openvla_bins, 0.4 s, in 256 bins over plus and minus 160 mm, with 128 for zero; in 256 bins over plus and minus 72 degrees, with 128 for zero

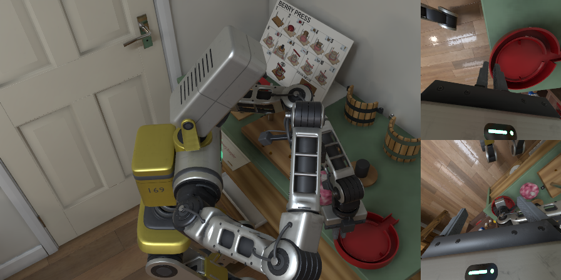R 213 96 1031, 9 69 72, 1 -72 69, 110. L 369 269 1257, 9 69 72, 99 -16 3, 12. Base. Camera 1198, -9 -69 -72

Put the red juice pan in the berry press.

128 128 128 128 128 128 255 128 130 131 128 127 127 28 128 128 128
